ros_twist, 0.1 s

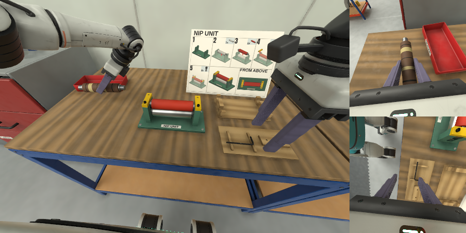R 348 -201 133, 0 0 -100, 100 -2 0, 70. L 577 377 90, -7 70 -71, 100 9 0, 39. Base. Head 6 46. Camera 151 8 375, 69 7 -72, 10 -100 0

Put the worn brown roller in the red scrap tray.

right_twist: {linear: {x: -0.006, y: -0.012, z: 0.001}, angular: {x: 0.00, y: 0.00, z: -0.03}}
right_gripper: {position: 0.070}
left_twist: {linear: {x: -0.024, y: 0.035, z: 0.000}, angular: {x: 0.00, y: 0.00, z: 0.04}}
left_gripper: {position: 0.024}
cmd_vel: {linear: {x: 0.000, y: 0.000}, angular: {z: -0.09}}
head: {pan: 0.00, tilt: 0.00}
